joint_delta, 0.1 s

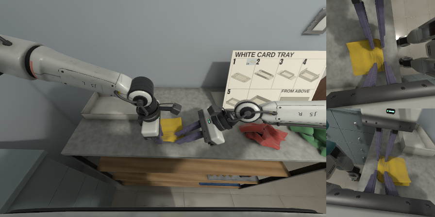R joints 96 57 -120 121 -68 29 -46, 369 -67 914, 2 70 -71, 100 -3 0, 25. L joints 106 20 -115 113 -83 57 -3, 370 13 911, 1 -16 -99, -100 2 -1, 25. Torso joints 385. Base. Head 0 49. Camera 148 0 1352, 66 0 -75, 0 -100 0

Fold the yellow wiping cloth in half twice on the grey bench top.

R499497501496504506498499 L496497499496504502498515 B500500500 E501500
